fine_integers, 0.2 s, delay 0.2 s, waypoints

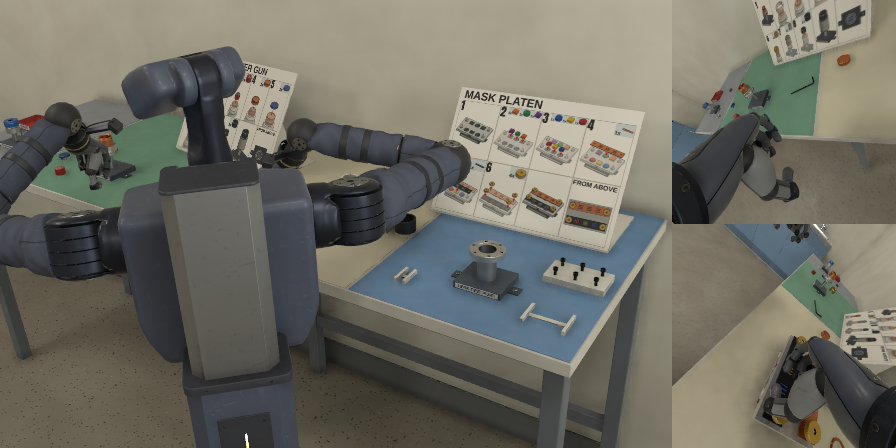R 489 -101 54, 0 0 -100, 69 72 0, 14, tips 26 24 107, 18 62 108, 7 43 74, -10 40 66, -22 39 60. L 599 272 121, 0 0 -100, -99 17 0, 26, tips 16 -18 107, 16 -76 108, 6 -43 74, -10 -40 66, -21 -39 59. Base. Camera -1040 -32 785, 88 -13 -45, -17 -98 -5
48948,-10085,5375,-11656,-29138,1,1365,2561,2410,10708,1831,6208,10790,658,4341,7396,-1009,4023,6570,-2152,3875,5990,59851,27192,12107,-20202,24043,-10,2648,1605,-1805,10667,1621,-7560,10802,649,-4346,7379,-995,-4044,6568,-2112,-3917,5948,0,0,0

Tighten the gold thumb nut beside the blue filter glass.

48538,-13595,5207,-11972,-29068,-19,891,1653,2494,10650,1819,5405,10801,658,4343,7408,-1015,4013,6530,-2123,3954,5955,60005,27065,12034,-20205,24053,22,2681,1517,-1833,10662,1625,-7550,10801,650,-4347,7389,-1002,-4013,6594,-2082,-3921,5961,20,0,4
